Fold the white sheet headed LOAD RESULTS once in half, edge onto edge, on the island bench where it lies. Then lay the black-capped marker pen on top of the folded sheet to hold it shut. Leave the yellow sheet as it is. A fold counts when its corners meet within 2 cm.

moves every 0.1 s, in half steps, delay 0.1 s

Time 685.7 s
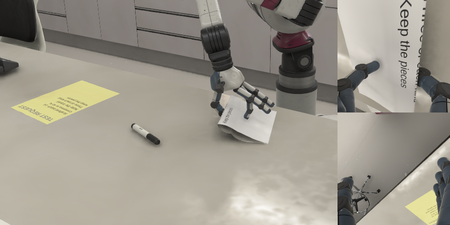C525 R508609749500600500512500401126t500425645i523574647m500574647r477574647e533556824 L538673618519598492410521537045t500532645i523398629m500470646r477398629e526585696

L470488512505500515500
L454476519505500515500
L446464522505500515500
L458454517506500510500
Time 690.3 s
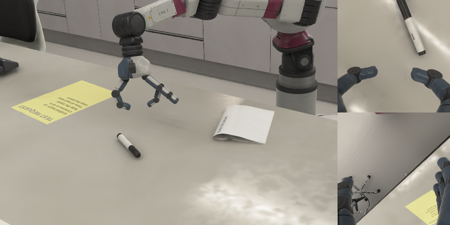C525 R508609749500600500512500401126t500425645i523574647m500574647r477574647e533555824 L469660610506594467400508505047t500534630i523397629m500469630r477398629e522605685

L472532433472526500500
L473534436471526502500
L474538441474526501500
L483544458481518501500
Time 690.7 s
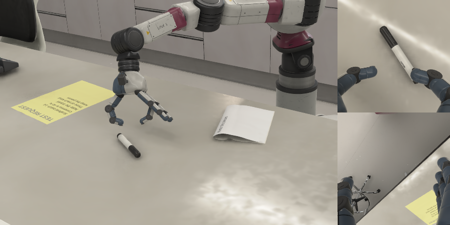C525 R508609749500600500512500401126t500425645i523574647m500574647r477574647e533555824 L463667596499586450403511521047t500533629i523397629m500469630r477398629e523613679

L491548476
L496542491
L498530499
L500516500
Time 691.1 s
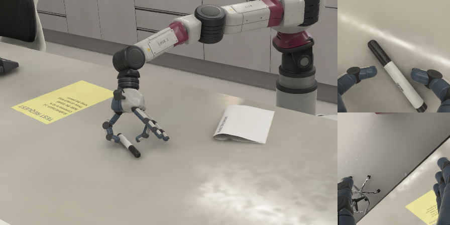C525 R508609749500600500512500401126t500425645i523574647m500574647r477574647e533556824 L461676590495582443405514528047t500533629i523397629m500469630r477398629e524621674

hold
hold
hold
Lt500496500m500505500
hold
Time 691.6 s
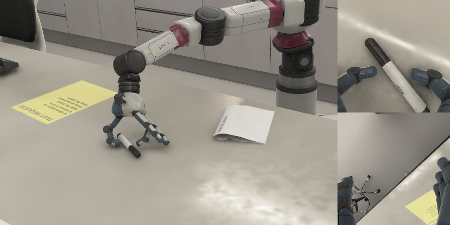C525 R508609749500600500512500401126t500425645i523574647m500574647r477574647e533555824 L461678589495582443405513528047t500533629i523397629m500469630r477398629e524622674

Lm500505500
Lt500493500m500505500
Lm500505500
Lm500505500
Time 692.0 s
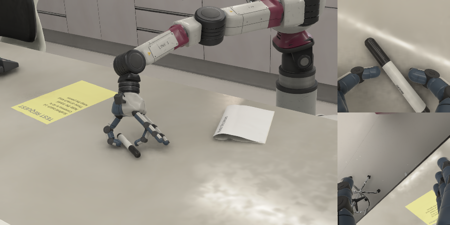C525 R508609749500600500512500401126t500425645i523574647m500574647r477574647e533555824 L461678590495582443405513528038t500529629i523397629m500474630r477398629e524622674

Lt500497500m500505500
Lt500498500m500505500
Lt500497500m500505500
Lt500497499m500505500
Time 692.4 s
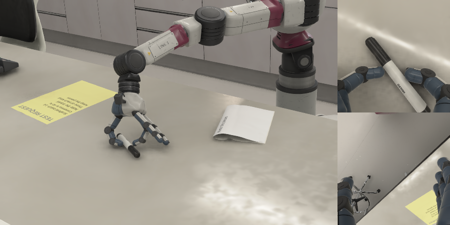C525 R508609749500600500512500401126t500425645i523574647m500574647r477574647e533555824 L461678590495582443405513528027t500525629i523397629m500481630r477398629e524622674

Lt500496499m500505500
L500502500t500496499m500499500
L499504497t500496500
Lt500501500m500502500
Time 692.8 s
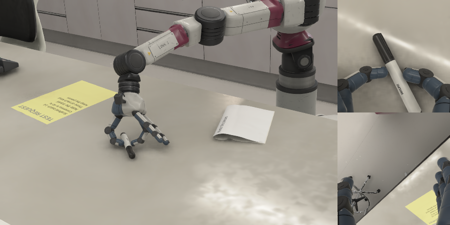C525 R508609749500600500512500401126t500425645i523574647m500574647r477574647e533555824 L461678590495582443405513528020t500521629i523397629m500483631r477398629e524622674

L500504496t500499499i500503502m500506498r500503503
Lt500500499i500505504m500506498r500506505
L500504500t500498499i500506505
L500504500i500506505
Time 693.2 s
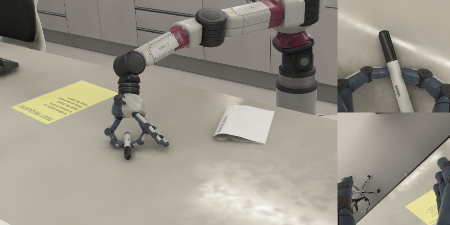C525 R508609749500600500512500401126t500425645i523574647m500574647r477574647e533556824 L461679589495582443405513528017t500521628i523400631m500486630r477400631e524623673

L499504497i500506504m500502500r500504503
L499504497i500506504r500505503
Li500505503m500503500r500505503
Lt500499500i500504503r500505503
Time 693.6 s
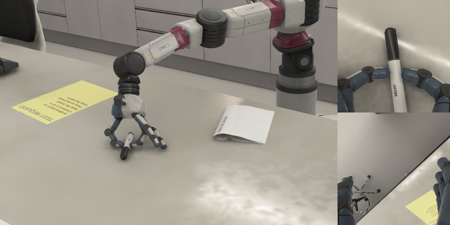C525 R508609749500600500512500401126t500425645i523574647m500574647r477574647e533555824 L461679589495582443405513528015t500520628i523407637m500487629r477405635e525623672

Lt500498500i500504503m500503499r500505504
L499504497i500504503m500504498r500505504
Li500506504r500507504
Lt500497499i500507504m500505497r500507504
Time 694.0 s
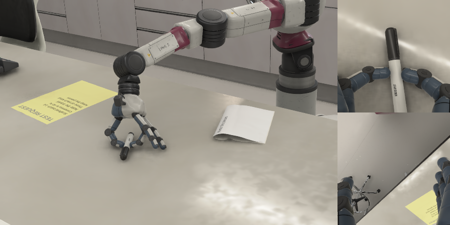C525 R508609749500600500512500401126t500425645i523574647m500574647r477574647e533555824 L461679589495582443405514528014t500519628i523412640m500488630r477407637e525623672

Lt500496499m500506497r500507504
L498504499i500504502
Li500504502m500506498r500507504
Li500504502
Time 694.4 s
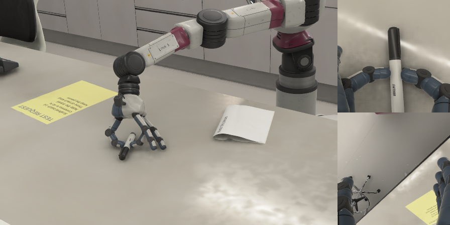C525 R508609749500600500512500401126t500425645i523574647m500574647r477574647e533556824 L461679589495582443405514528013t500519628i523418643m500488630r477408637e525623672

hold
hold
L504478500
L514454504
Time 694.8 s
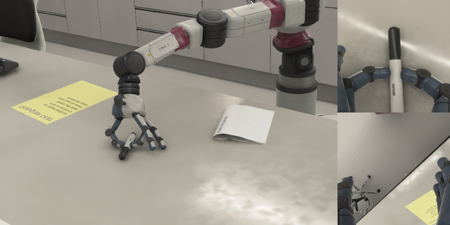C525 R508609749500600500512500401126t500425645i523574647m500574647r477574647e533556824 L461679589496582443405514528012t500519628i523421645m500489630r477409638e524622674

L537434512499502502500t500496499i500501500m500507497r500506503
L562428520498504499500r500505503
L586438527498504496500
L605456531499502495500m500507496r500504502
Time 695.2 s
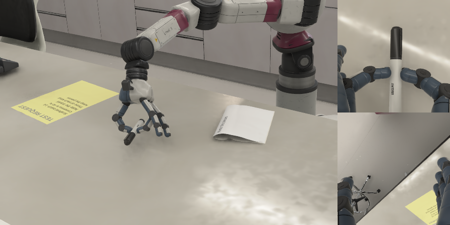C525 R508609749500600500512500401126t500425645i523574647m500574647r477574647e533555824 L469667591494582443405513530012t500518628i523422645m500489630r477416642e521609686

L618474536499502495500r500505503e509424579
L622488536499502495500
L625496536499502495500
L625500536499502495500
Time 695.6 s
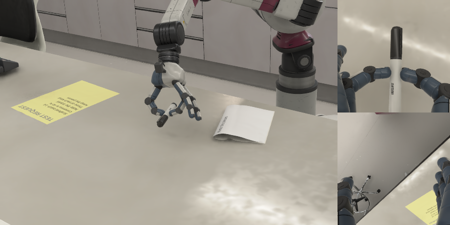C525 R508609749500600500512500401126t500425645i523574647m500574647r477574647e533555824 L492661598494581442407516532012t500518629i523422645m500489631r477421645e523591703

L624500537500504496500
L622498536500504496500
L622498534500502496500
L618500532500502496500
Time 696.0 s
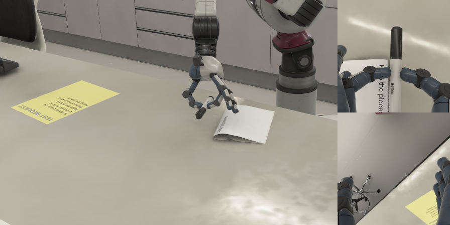C525 R508609749500600500512500401126t500425645i523574647m500574647r477574647e533555824 L519660606494580441408519535012t500518629i523422645m500489631r477422645e534570706

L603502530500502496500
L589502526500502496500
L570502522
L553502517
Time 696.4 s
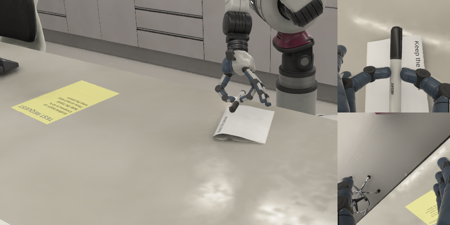C525 R508609749500600500512500401126t500425645i523574647m500574647r477574647e533555824 L541660612494580440409521537012t500518629i523422645m500489631r477422645e556550694

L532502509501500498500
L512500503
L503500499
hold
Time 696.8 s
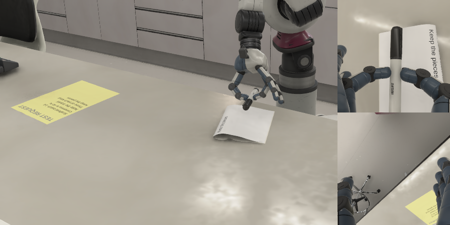C525 R508609749500600500512500401126t500425645i523574647m500574647r477574647e533555824 L549660615495580441410522537012t500518629i523422645m500489631r477422645e565546689

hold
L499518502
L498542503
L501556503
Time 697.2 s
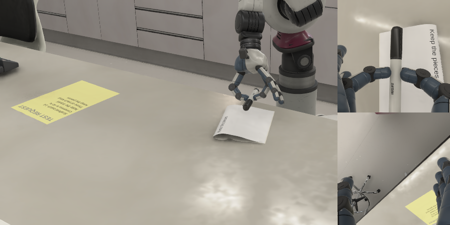C525 R508609749500600500512500401126t500425645i523574647m500574647r477574647e533555824 L549662615495580441410522537012t500518629i523422645m500489631r477422645e565546687

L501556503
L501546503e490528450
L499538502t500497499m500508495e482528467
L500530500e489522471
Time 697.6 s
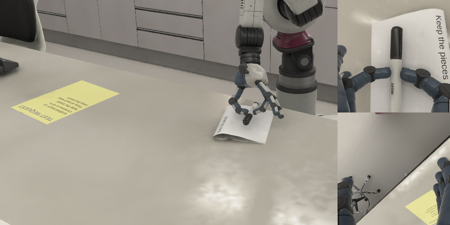C525 R508609749500600500512500401126t500425645i523574647m500574647r477574647e533555824 L549674615495580441410522537012t500518629i523422645m500489631r477422645e564553672

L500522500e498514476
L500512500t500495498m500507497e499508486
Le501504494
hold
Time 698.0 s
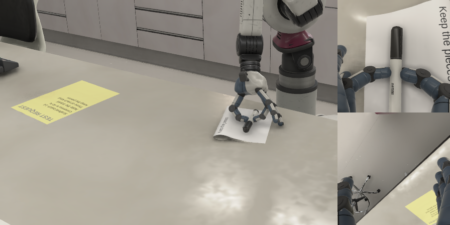C525 R508609749500600500512500401126t500425645i523574647m500574647r477574647e533555824 L549678615495580441410522537012t500518629i523422645m500489630r477422645e563555669

hold
hold
Lt500498499i500496498m500504497r500496498
Lt500504500i500486493m500495499r500486492
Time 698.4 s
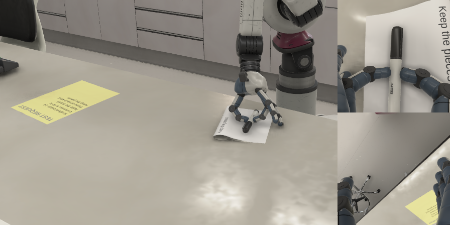C525 R508609749500600500512500401126t500425645i523574647m500574647r477574647e533555824 L549678616495580441410522537011t500518629i523422645m500489631r477422645e563555669

Lt500510500i500482490m500486499r500481488
Lt500511501i500483489m500485500r500486491
L500498500i500489492r500487491
Li500492493
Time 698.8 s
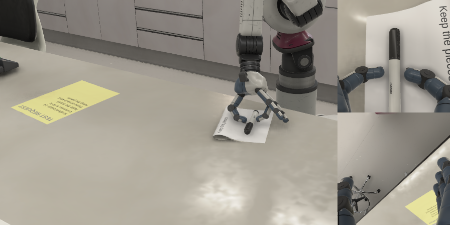C525 R508609749500600500512500401126t500425645i523574647m500574647r477574647e533556824 L549678616495580441410522537031t500526629i523404635m500477630r477406635e563555669

Lt500502500i500494495r500493495
hold
Li500496497
Li500498498
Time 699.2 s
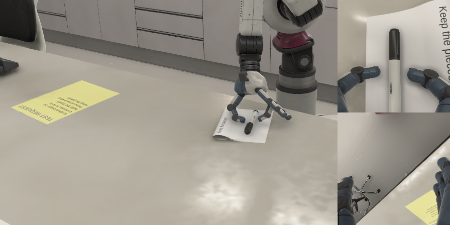C525 R508609749500600500512500401126t500425645i523574647m500574647r477574647e533556824 L549678615495580441410522537038t500529629i523398630m500473631r477399630e563554669

hold
hold
L500488500
L500472500
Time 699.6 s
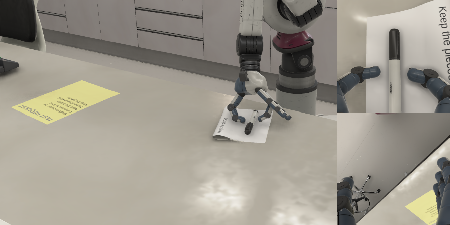C525 R508609749500600500512500401126t500425645i523574647m500574647r477574647e533556824 L549678615495580441410522537038t500529629i523399631m500473631r477399630e563554669

L503448506
L506428513499500502500
L511416520
L518412529
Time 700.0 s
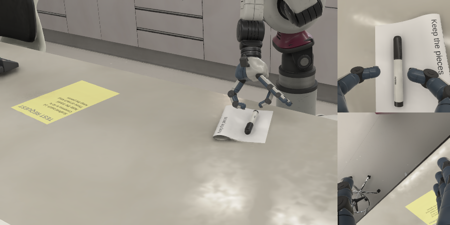C525 R508609749500600500512500401126t500425645i523574647m500574647r477574647e533556824 L550665617494580440410521537038t500529629i523399631m500473631r477399630e566548680

L519418534
L520430533
L517444526
L513454521
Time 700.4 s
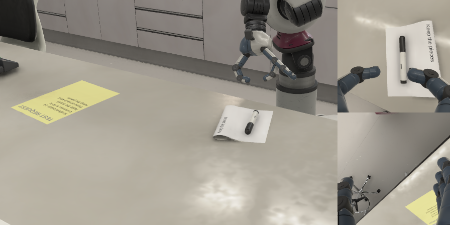C525 R508609749500600500512500401126t500425645i523574647m500574647r477574647e533556824 L554647625494580440410521537038t500529629i523399631m500473631r477399630e567543714

L508470514
L503488506
L500500500502500501500
L501502498
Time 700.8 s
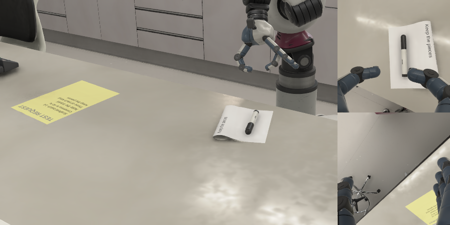C525 R508609749500600500512500401126t500425645i523574647m500574647r477574647e533556824 L555643627494580440410521537038t500529629i523399631m500473631r477399630e566545722

hold
hold
hold
hold
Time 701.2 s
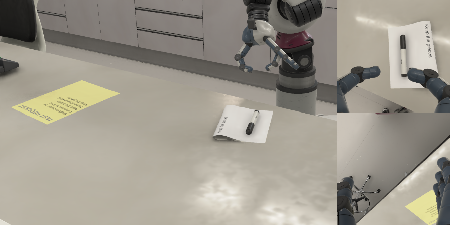C525 R508609749500600500512500401126t500425645i523574647m500574647r477574647e533556824 L555643627494580441410520537038t500529629i523399631m500473631r477399630e566544721

hold
hold
hold
hold
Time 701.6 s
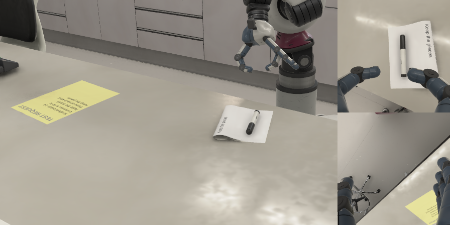C525 R508609749500600500512500401126t500425645i523574647m500574647r477574647e533556824 L555643627494580441410520537038t500529629i523399631m500473631r477399630e566544721

hold
hold
hold
hold
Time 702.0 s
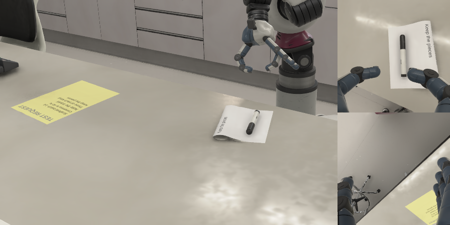C525 R508609749500600500512500401126t500425645i523574647m500574647r477574647e533556824 L555643627494580441410520537038t500529629i523399631m500473631r477399630e566544721

hold
hold
hold
hold
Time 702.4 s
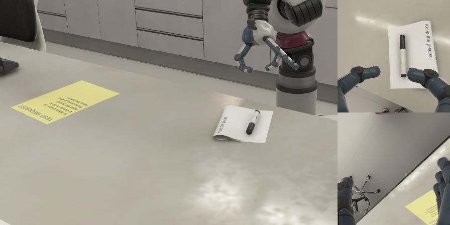C525 R508609749500600500512500401126t500425645i523574647m500574647r477574647e533556824 L555643627494580441410520537038t500529629i523399631m500473631r477399630e566544721

hold
hold
hold
hold
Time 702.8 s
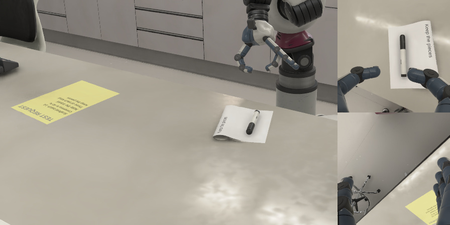C525 R508609749500600500512500401126t500425645i523574647m500574647r477574647e533556824 L555643627494580441410520537038t500529629i523399631m500473631r477399630e566544721

done
